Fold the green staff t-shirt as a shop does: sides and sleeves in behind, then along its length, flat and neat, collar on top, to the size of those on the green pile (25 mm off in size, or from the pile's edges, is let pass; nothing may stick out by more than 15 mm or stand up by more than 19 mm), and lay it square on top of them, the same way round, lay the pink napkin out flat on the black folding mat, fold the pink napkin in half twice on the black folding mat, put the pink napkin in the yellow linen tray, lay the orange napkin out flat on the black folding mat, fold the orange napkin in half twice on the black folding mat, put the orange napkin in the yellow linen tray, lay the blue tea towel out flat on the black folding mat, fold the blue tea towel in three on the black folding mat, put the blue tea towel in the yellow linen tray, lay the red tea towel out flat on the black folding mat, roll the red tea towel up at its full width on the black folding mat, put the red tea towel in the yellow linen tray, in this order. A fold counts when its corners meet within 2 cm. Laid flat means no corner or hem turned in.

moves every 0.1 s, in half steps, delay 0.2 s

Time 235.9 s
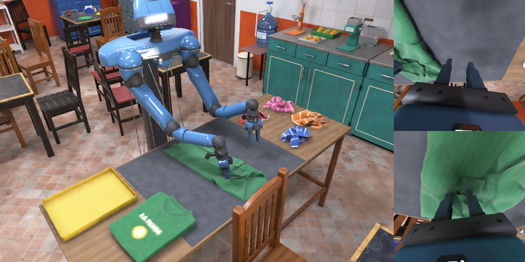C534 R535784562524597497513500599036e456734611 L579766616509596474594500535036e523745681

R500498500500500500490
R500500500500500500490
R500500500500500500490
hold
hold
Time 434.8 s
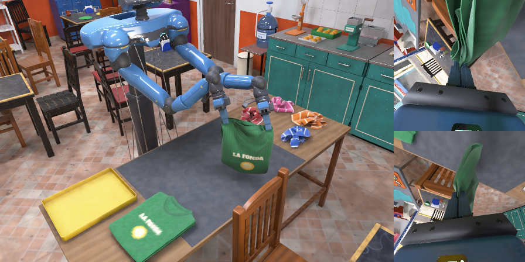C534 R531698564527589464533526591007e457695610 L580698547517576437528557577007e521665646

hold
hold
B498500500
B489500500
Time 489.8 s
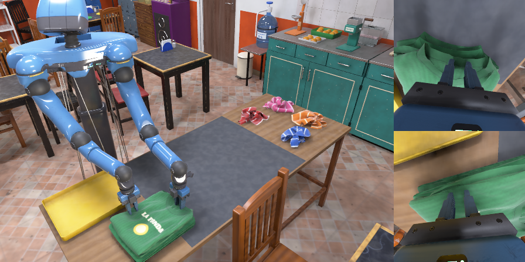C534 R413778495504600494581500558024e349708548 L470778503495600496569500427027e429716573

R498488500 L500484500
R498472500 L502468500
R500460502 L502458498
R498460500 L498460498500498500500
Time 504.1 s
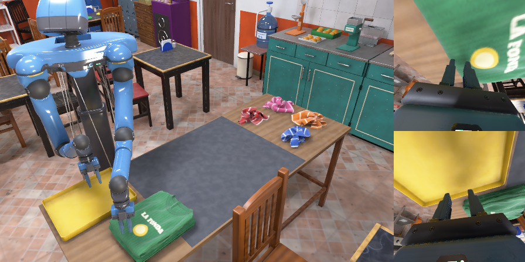C534 R363757522516595474586500551040e304745583 L413771460505596473598501518023e401708556

L500532498
L500524498
L500512500
L500500500
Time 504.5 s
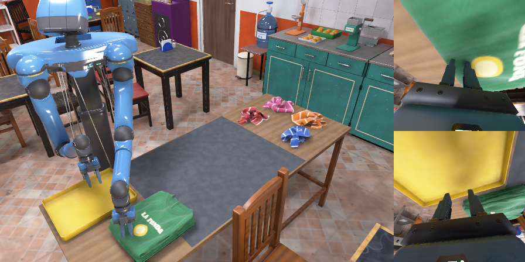C534 R363757522516595474586500551040e304745583 L413778460505596473598500519023e402705554

L500488500
L500472500
L500462500
L500456502
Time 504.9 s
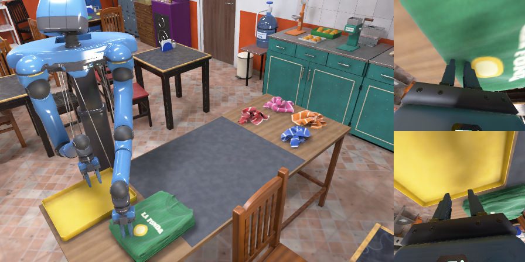C534 R363757522516595474586500551040e304745583 L413777460505596473598500519023e402704553

L504462514502498500500
L510470522
L508484516
L502494506
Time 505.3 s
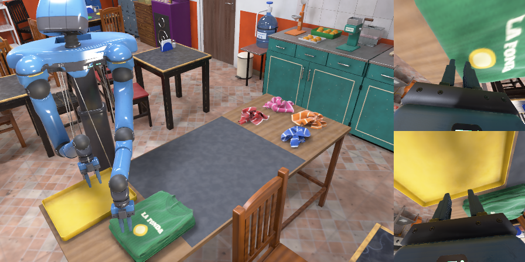C534 R363757522516595474586500551040e304745583 L414768462505596474598500519023e401708556

hold
hold
L516488528500498500500
L531476559502496500504
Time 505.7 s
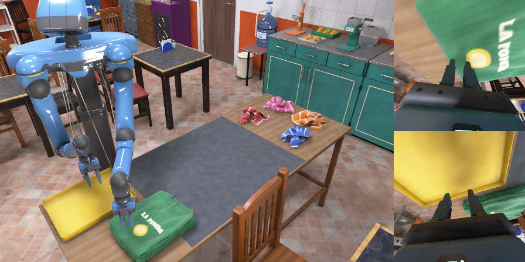C534 R363757522516595474586500551040e304745583 L415767463505596474598500519023e402711558

L541474581502496500500
R500498502 L545474591502496500508
L544478595502496502500
L543480591502496502500
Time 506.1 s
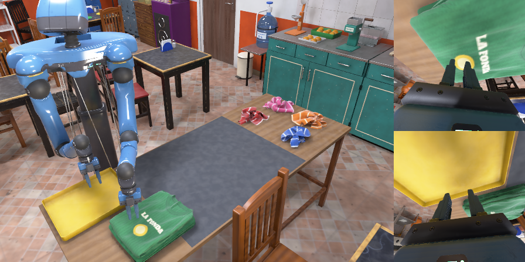C534 R363757522516595474586500551040e304745583 L421762476506597475598500522024e404720566

L539484583502496500500
L535486571504496500500
L527490552504496500500
L517492534502496500500
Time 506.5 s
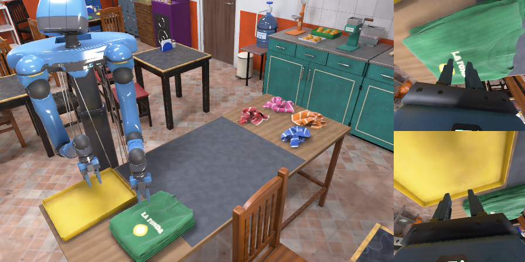C534 R363757522516595474586500551040e304745583 L430758495506597475597501525031e407730580

L510496518
hold
hold
hold
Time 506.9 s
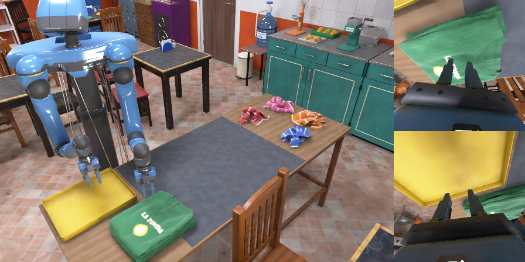C534 R363757522516595474586500551040e304745583 L434757502506597477596501527031e408733584

hold
B496504504
B489512512
B482520520
B476526527
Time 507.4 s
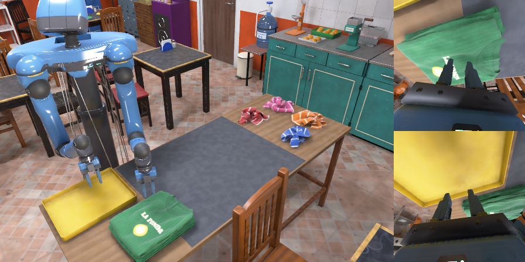C534 R364758523516595474585500552040e305745584 L435757503506597477596500528031e408733585

B472531532
L502498506 B469533534
B469533534
B472531532
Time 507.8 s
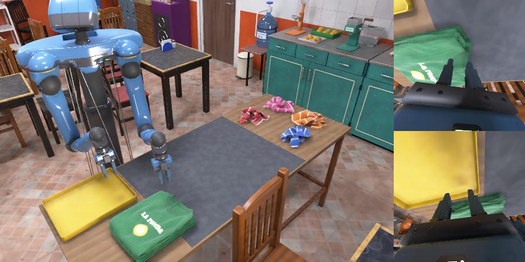C534 R382757542518595475581500559040e315745594 L455757528508597478593500536031e419733604

B476526527
B481520521
B488513514
hold
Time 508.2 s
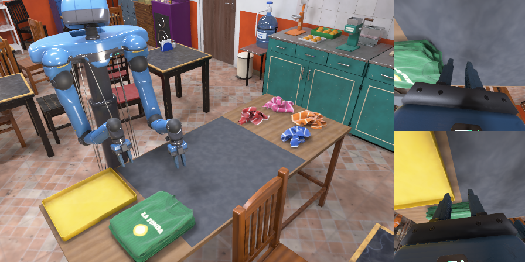C534 R398757562520595477575500566040e327745609 L471757555510597478590501544031e429733629

B500504501
B501510502
B501519504
B501526505
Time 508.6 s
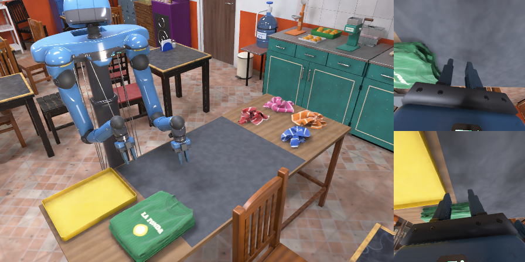C534 R401757565521595477574500568040e331745613 L474756560511597479589500546031e432733635

B501533506
B501539508
B502544509
B502548510
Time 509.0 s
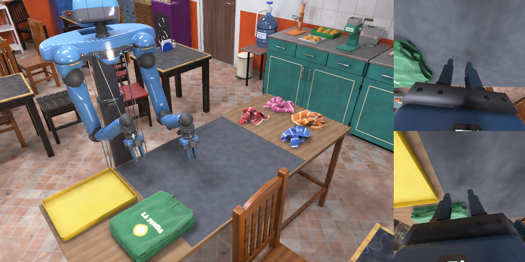C534 R414757573521595478573500569040e341745618 L488757568511597479588500547031e442733641

B502553511
B501556511
B501559512
B502561513
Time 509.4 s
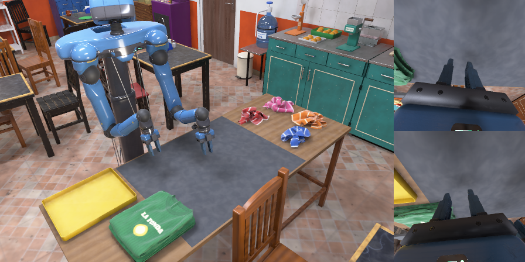C534 R436757585522595479570500571040e361745628 L510757583512597479586500550031e461733655

B502561513
B502561512
B502560512
B502557512
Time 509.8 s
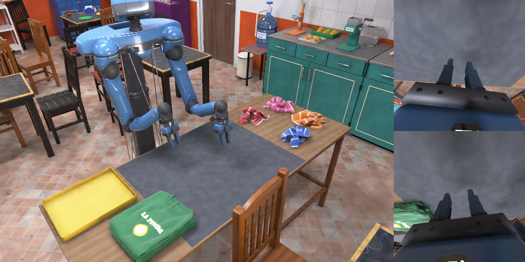C534 R463757602523595479567500574040e386745641 L537757603512597480584501554031e485733672

B501554512
B501552511
B502547510
B502541508
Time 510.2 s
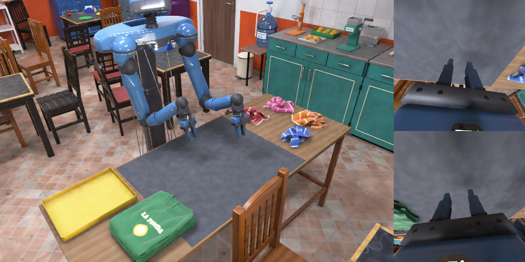C534 R487757618523595480565500576040e409745655 L561757622513597480582501557031e507733689

B501535507
B501530506
B501523505
B500516503
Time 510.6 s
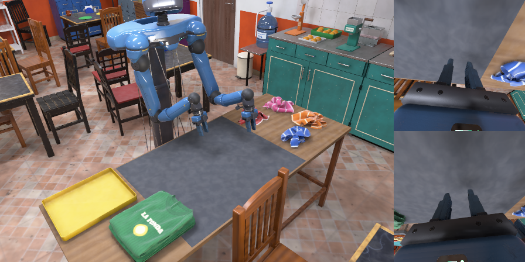C534 R504757630524595481563500578040e426745666 L578757635513597480581501559031e523733703

B500508502
hold
hold
B500501500
